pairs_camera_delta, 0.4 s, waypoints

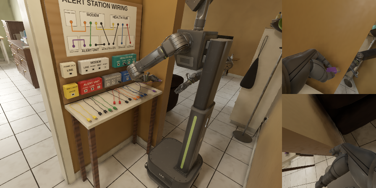R 367 -41 1432, -63 57 -52, -42 31 85, 81, tips 13 -10 103, 18 89 104, 3 89 105, -11 90 102, -24 88 86. L 164 -127 1357, 90 41 14, -13 57 -81, 4, tips 11 -27 104, 13 -51 106, 6 -38 53, -8 -36 47, -18 -35 43. Base. Camera 1386, 7 -90 -44

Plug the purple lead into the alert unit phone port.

R: position x=+0 y=+0 z=+0 rotation rx=+0.2 ry=-0.1 rz=-0.5 | L: position x=-39 y=-52 z=-33 rotation rx=-1.5 ry=-13.6 rz=-35.4 grip=-4 thumb thumb_x=+3 thumb_y=-15 thumb_z=-5 index index_x=+3 index_y=+15 index_z=-6 middle middle_x=+0 middle_y=+0 middle_z=+0 ring ring_x=+0 ring_y=+1 ring_z=+0 little little_x=+0 little_y=+0 little_z=+0 | base forward=+0 left=+0 turn_left=+0.0
